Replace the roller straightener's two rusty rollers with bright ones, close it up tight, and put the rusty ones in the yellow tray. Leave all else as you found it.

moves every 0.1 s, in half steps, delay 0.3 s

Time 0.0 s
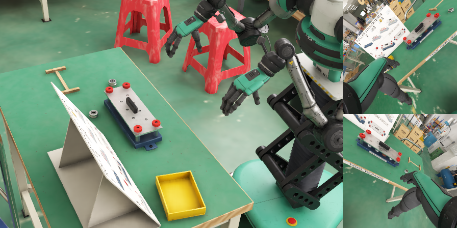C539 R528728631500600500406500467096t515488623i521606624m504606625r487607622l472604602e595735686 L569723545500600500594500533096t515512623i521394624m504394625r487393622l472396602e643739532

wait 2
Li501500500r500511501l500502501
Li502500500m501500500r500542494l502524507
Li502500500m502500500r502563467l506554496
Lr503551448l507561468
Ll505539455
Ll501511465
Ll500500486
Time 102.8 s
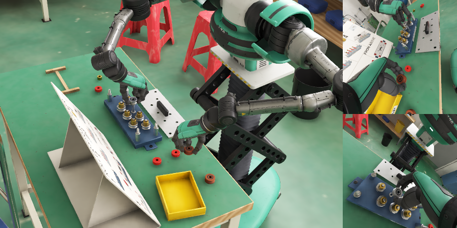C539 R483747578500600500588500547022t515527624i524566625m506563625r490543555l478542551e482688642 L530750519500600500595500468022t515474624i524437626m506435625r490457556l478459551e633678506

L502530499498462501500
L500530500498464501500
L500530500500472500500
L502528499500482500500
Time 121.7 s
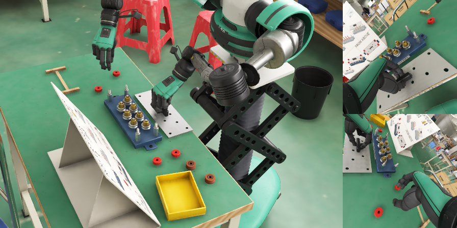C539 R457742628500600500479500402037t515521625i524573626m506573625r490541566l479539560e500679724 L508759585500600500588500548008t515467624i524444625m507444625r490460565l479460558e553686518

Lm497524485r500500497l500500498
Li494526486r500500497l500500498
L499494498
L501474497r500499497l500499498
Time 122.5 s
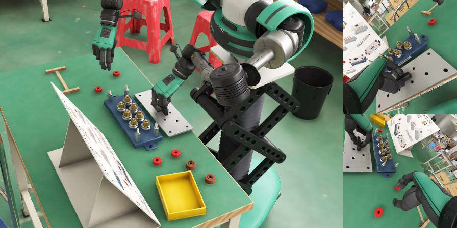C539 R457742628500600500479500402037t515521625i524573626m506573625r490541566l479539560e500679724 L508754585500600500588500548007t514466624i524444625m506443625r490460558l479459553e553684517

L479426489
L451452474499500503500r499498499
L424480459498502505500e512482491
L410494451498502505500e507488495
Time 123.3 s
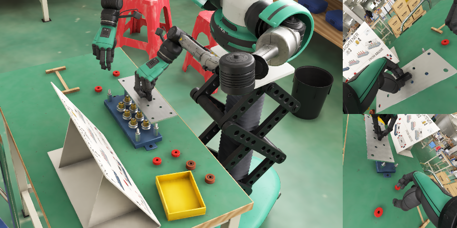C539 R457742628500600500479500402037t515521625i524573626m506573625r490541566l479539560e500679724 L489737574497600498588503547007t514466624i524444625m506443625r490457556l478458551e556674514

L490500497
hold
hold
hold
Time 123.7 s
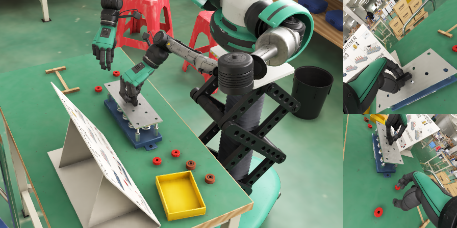C539 R457742628500600500479500402037t515521625i524573626m506573625r490541566l479539560e500679724 L482738570496600498588505547007t514466624i524444625m506443625r490457556l478458551e555674515

L503502501
L503506503501500497500
L501508504502500495500
L501506504502500495500
L501504504
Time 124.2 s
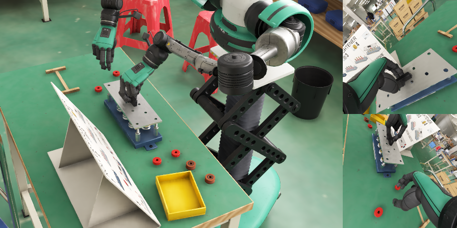C539 R457742628500600500479500402037t515521625i524573626m506573625r490541566l479539560e500679724 L482738571496600498588505547007t514466624i524444625m506443625r490457556l478458551e555675515

L503500501502500499500
hold
hold
hold
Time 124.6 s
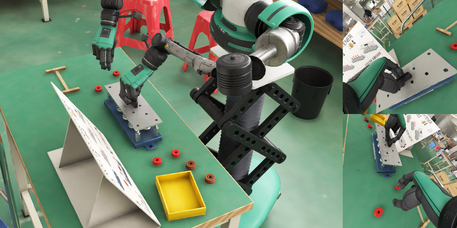C539 R457742628500600500479500402037t515521625i524573626m506573625r490541566l479539560e500679724 L482740571499600499588502547007t514466624i524444625m506443625r490457556l478458551e555676515

L498498501500498500500
hold
L500500500
L500502500
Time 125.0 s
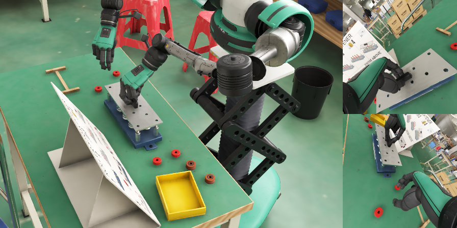C539 R457742628500600500479500402037t515521625i524573626m506573625r490541566l479539560e500679724 L482740571499600500588501548007t514466624i524444625m506443625r490457556l478458551e555676515

L501504497
L502506499
L500506500
L500506500
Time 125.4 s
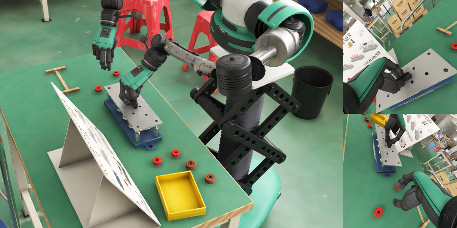C539 R457742628500600500479500402037t515521625i524573626m506573625r490541566l479539560e500679724 L482741571499600500588501548007t514466624i524444625m506443625r490457556l478458551e554676515

L500502500
L500500500
hold
hold
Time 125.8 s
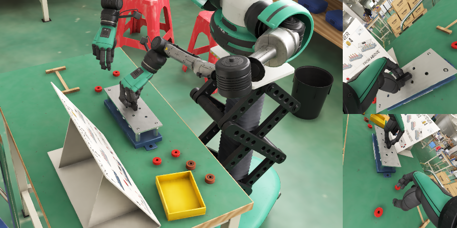C539 R457742628500600500479500402037t515521625i524573626m506573625r490541566l479539560e500679724 L482743571499600500588501548007t514466624i524444625m506443625r490457556l478458551e554677516

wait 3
L502494499
hold
Lt509452470i494527486
hold
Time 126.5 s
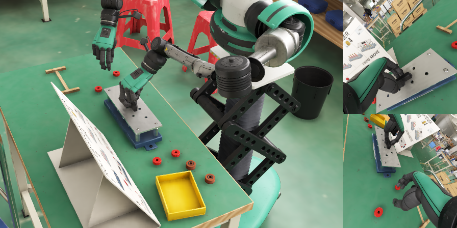C539 R457742628500600500479500402037t515521625i524573626m506573625r490541566l479539560e500679724 L482743571499600500588501548007t514466624i524444625m506443625r490457556l478458551e554677516

hold
L501502502
L503508501
L503510501
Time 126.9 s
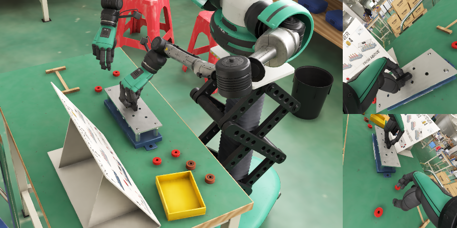C539 R457742628500600500479500402037t515521625i524573626m506573625r490541566l479539560e500679724 L482743571499600500588501548007t514466624i524444626m506443625r490457556l478458551e555677515

L500508500
L501504502
L501500502
hold
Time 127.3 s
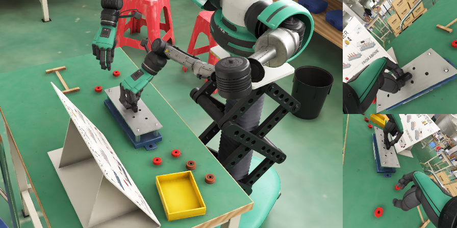C539 R457742628500600500479500402037t515521625i524573626m506573625r490541566l479539560e500679724 L482745571499600500588501548007t514466624i524444626m506443625r490457556l478458551e554678516

hold
R495504493500488500500 L500502500t504473489i497514494m500513494
R490510485500476500500 Lt500501500i500501500m500501500
R486510480500470500500 L502500499500500500500i500499500m499499500
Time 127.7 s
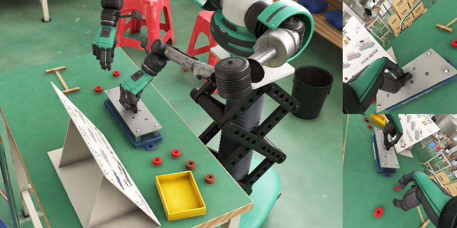C539 R457742628500600500479500402037t515521625i524573626m506573625r490541566l479539560e500679724 L482746571499600500588501548007t514466624i524444626m506444625r490457556l478458551e554679516

R484510480500468500500 Lt500501500i499498500m499498500
R486510480500468500500 L500502500t500501499i499498499m500498499
R488510479500470500500 L500498500t500502500i500498500m500498500
R488508479500470500500 L500476496t500506500i500492500m500492500r500501504l500501503e503482497
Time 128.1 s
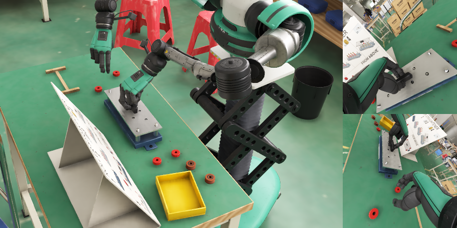C539 R455744624500600500500500400037t515521625i524573626m506573625r490541566l479539560e495681719 L482746571499600500588501548012t514469625i525442626m506441626r490457556l478458551e554679516

R490510478500470500500 L502454484t501510500i500487500m500487500e512472491
R490510480500470500500 L515458456t501510500i500487500m500488500r500502507l501502506e540474470
R490510480500470500500 L530476428e564484456
R490510478500470500500 L541492411i500497500r500500503l500500503e580492452
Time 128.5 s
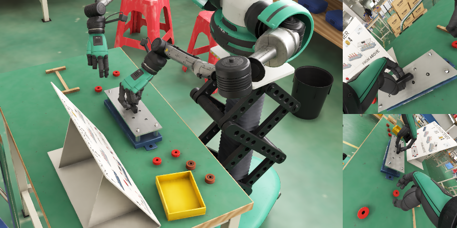C539 R452747620500600500522500403037t515521625i524573626m506573625r490541566l479539560e489684711 L482741570498600499588502548025t514474624i524434626m506434625r490458559l478459553e555676515

R490512480500470500500 L544500408r500500502l500500502e591498452
R493514488500470500500e481506462 L543504406r500500502l500500502e594500460
R496514495501474502500 L541502405501500497500e595500468
R497508499501484502500 L542504404t500499500r500500502e594502477
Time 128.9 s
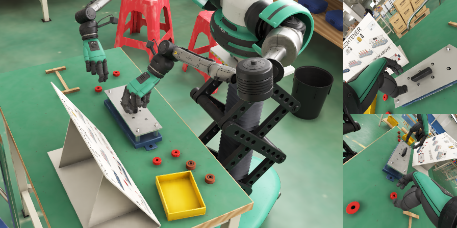C539 R450749616501600500544500410037t515521625i524573626m506573625r490541566l479539560e484687702 L489738553498600500588502548039t515481624i524426626m506427625r490459564l478460558e572673505

R500504500 L545512405499502498500e592506484
L542534415e580514491
L535552431e561518496
L524554452e536516499
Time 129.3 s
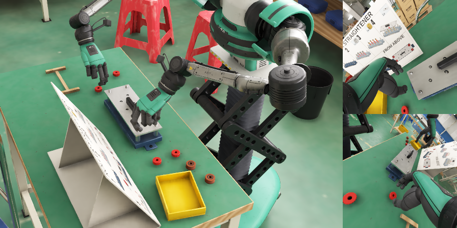C539 R449751615500600500555500416037t515521625i524573626m506573625r490541566l479539560e482687698 L499740532500600500588500548039t515480624i524427626m506427625r490459566l478461559e592674499

L514542471500500500500e519510499
L508524486
L500506496
hold
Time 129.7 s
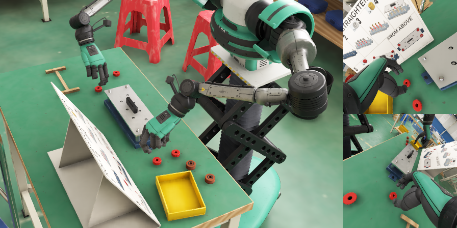C539 R449751615500600500555500416037t515521625i524573626m506573625r490541566l479539560e482687698 L504750521500600500588500547038t515480624i524427626m506427625r490459566l478461559e601677499

hold
hold
R498520494 L501520497
R495540491 L503540492
R496548495 L502548493
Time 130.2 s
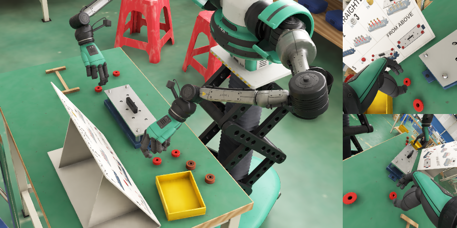C539 R449751615500600500555500416037t515521625i524573626m506573625r490541566l479539560e482687698 L504751520500600500588500547038t515480624i524427626m506427625r490459566l478461559e601677499

R496540500 L501542497
R499524503 L501524502
R501508502 L501508502
hold
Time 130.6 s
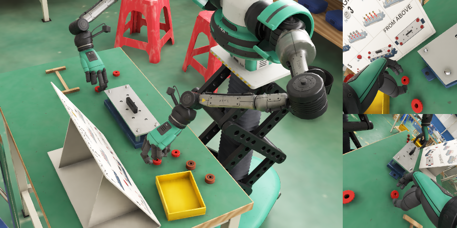C539 R448759614500600501555500416037t515521625i524573626m506573625r490541566l479539560e482691695 L505759519500600500588500547038t515480624i524427626m506427625r490459566l478461559e600680499

hold
hold
Rt500504500i500496500m500497500 L501500502t500497500i500504500m500503500
R501500497t500506500i500494500m500495500 L501498504t500495500i500506500m500505500
